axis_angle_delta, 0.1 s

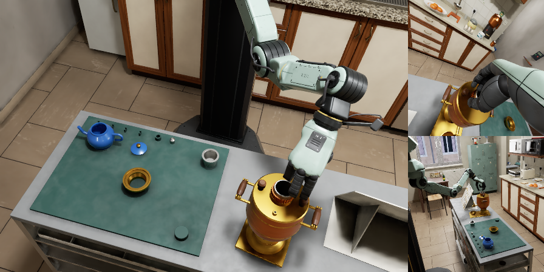R 717 403 316, 2 1 -100, 96 -27 2, 30, tips 20 32 149, 30 81 150, 8 81 150, -13 48 80. Base. Camera 1274 299 1093, -61 -18 -77, -33 94 4

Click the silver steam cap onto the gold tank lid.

position: -2.7 -2.5 0.6; rotation: -0.20 0.43 0.88 2.2; gripper: 3.0; thumb: 0.0 0.0 0.0; index: 0.0 0.0 0.0; middle: 0.0 0.0 0.0; ring: 0.0 -0.1 0.0
base: 0.0 0.0 0.0
